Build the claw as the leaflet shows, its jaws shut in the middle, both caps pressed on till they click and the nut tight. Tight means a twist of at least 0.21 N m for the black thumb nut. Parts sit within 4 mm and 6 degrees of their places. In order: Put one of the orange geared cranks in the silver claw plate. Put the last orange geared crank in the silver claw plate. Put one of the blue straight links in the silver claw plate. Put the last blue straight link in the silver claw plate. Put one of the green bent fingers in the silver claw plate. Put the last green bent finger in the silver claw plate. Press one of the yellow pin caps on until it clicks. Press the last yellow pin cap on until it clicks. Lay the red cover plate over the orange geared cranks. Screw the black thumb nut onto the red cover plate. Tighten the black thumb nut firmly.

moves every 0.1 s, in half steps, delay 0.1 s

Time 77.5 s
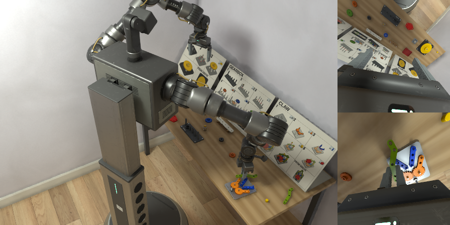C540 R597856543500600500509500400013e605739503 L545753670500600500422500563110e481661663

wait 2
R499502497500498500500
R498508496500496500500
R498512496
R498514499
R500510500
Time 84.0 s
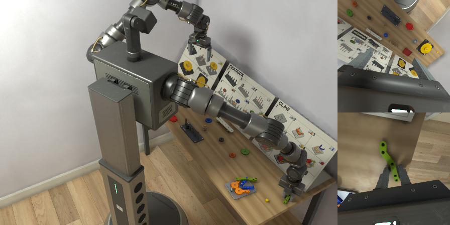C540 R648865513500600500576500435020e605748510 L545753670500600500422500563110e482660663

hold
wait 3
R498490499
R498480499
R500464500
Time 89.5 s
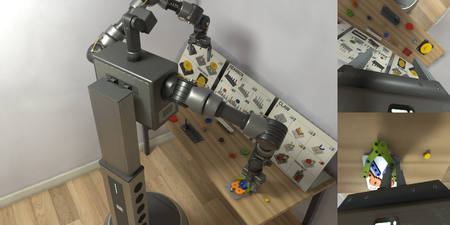C540 R604860526500600500565500424013e602735494 L545753670500600500422500563110e482660663

hold
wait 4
R498498499
hold
hold
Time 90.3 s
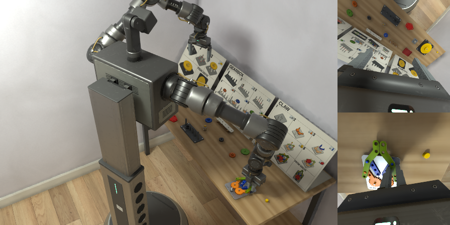C540 R604860525500600500565500424013e602735494 L545753670500600500422500563110e482660663

hold
hold
R498502499
Re505500508
R500504500500498500500
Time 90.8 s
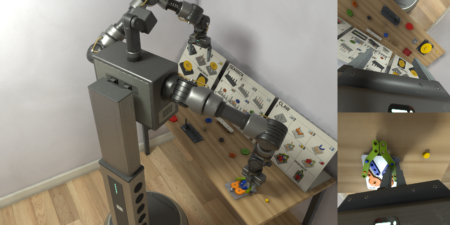C540 R604860525500600500565500424013e602735494 L545753670500600500422500563110e482660663

R501504503
R500506500500500500515
R500504500500500500509
hold
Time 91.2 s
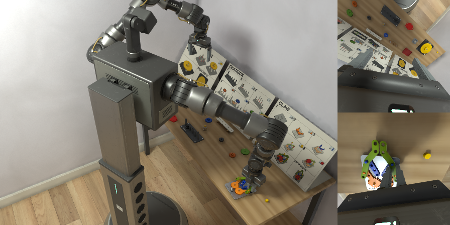C540 R604861525500600500565500424013e602736495 L545753670500600500422500563110e482661663

hold
hold
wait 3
R500492500
R501480498500500500506
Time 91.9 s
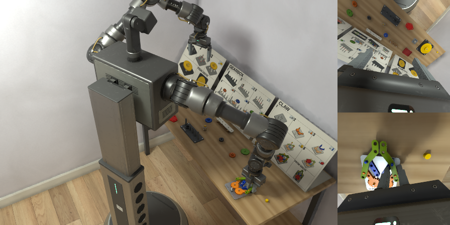C540 R604861525500600500566500424022e603736495 L545753670500600500422500563110e482661663

R506464494
R516452486500500500503
R534450469
R549458453500500500503
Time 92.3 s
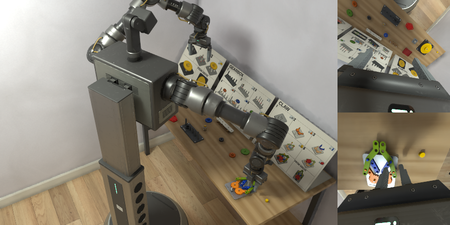C540 R606854524500600500566500425029e601731491 L545753670500600500422500563110e482661663

R560484443
R562508444
R550528456
R533532471
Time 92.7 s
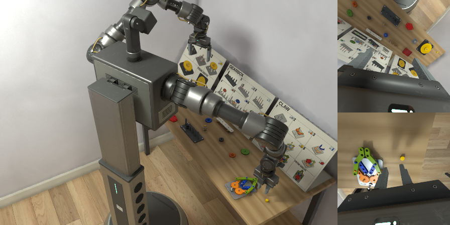C540 R617850514500600500566500424032e599727487 L545753670500600500422500563110e482661663

R516526486
R503514495
hold
hold
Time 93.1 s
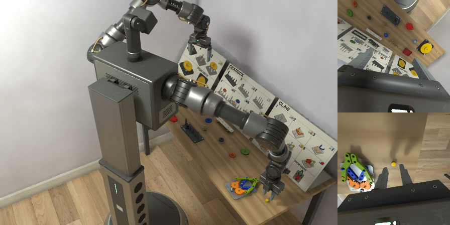C540 R621855510500600500566500425032e600730490 L545753670500600500422500563110e482661663

R499500502
hold
hold
hold
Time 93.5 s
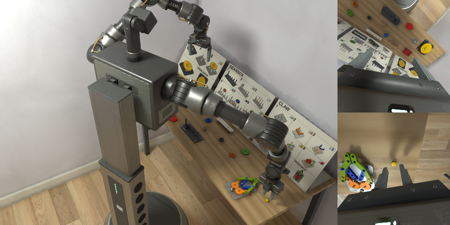C540 R621856510500600500566500424032e600730490 L545753670500600500422500563110e482661663

R499510502
R499520502
R500530500
R502534501
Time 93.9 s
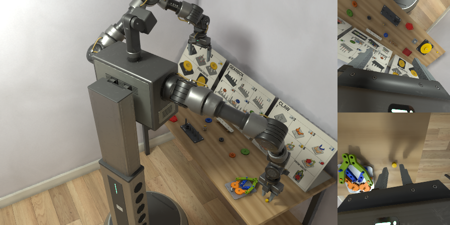C540 R621859510500600500566500424032e601732491 L545753670500600500422500563110e482661663

R501532503
R500522500
R500510500
hold
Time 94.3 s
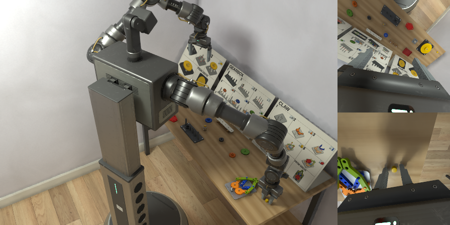C540 R621864510500600500566500424032e602737494 L545753670500600500422500563110e482661663

hold
R500500500500500500468
hold
hold
hold
